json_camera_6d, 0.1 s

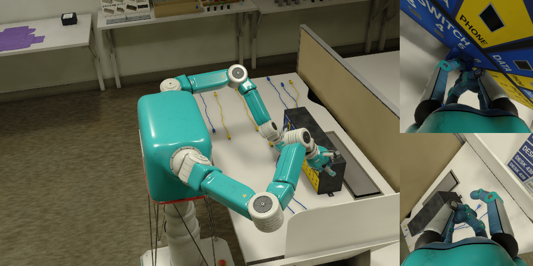R 469 131 1472, 68 51 52, -71 66 27, 0, tips 0 15 98, 19 0 123, 0 -15 76, -18 0 123. L 452 99 1986, 66 54 53, 74 -61 -30, 0, tips 0 -16 97, 11 0 120, 0 15 74, -12 0 121. Base. Camera 2014, -7 -81 -58
{"right": {"position": [0.469, 0.131, 1.472], "rotation": [0.204, 0.554, -0.807, -0.705, 0.655, 0.271], "gripper": 0.000, "thumb": [0.000, 0.015, 0.098], "index": [0.019, 0.000, 0.123], "middle": [0.000, -0.015, 0.076], "ring": [-0.018, 0.000, 0.123]}, "left": {"position": [0.452, 0.099, 1.986], "rotation": [-0.158, -0.583, 0.797, 0.738, -0.606, -0.297], "gripper": 0.000, "thumb": [0.000, -0.016, 0.097], "index": [0.011, 0.000, 0.120], "middle": [0.000, 0.015, 0.074], "ring": [-0.012, 0.000, 0.121]}, "base": [0.000, 0.000, 0.000]}

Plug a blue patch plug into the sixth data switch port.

{"right": {"position": [0.470, 0.132, 1.472], "rotation": [0.204, 0.554, -0.807, -0.706, 0.654, 0.270], "gripper": 0.000, "thumb": [0.000, 0.024, 0.085], "index": [0.018, 0.000, 0.123], "middle": [0.000, -0.017, 0.080], "ring": [-0.018, 0.000, 0.123]}, "left": {"position": [0.457, 0.098, 1.988], "rotation": [-0.160, -0.583, 0.797, 0.734, -0.610, -0.299], "gripper": 0.000, "thumb": [0.000, -0.024, 0.085], "index": [0.013, 0.000, 0.118], "middle": [0.000, 0.017, 0.077], "ring": [-0.014, 0.000, 0.120]}, "base": [0.000, 0.000, 0.000]}
